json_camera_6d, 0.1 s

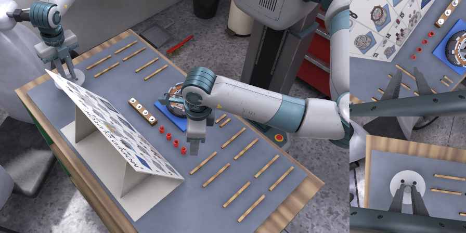R -383 -145 1144, 0 60 80, 75 -53 40, 21. L 57 84 931, 0 59 81, 6 -81 59, 36. Camera 909, -1 -59 -81
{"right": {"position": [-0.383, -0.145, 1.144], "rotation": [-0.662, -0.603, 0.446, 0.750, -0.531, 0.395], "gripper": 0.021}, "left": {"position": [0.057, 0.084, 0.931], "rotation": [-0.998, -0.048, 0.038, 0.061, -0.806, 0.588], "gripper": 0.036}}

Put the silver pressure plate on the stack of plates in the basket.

{"right": {"position": [-0.312, -0.166, 1.131], "rotation": [-0.662, -0.600, 0.449, 0.749, -0.536, 0.389], "gripper": 0.000}, "left": {"position": [0.057, 0.083, 0.932], "rotation": [-0.998, -0.048, 0.037, 0.061, -0.805, 0.590], "gripper": 0.036}}
